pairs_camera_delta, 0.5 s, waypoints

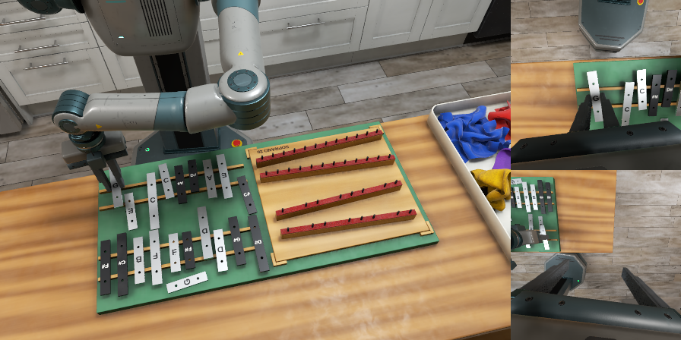R -642 -124 828, 3 57 82, -100 7 -1, 128. L -352 34 1039, 3 58 82, 95 -26 15, 21. Base. Camera 1727, -3 -57 -82

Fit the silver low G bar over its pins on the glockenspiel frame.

R: position x=+1 y=-1 z=+0 rotation rx=+0.0 ry=-0.1 rz=+0.0 | L: position x=+122 y=-42 z=-23 rotation rx=-1.2 ry=-21.5 rz=-30.9 grip=-21 | base forward=+0 left=+0 turn_left=+0.0
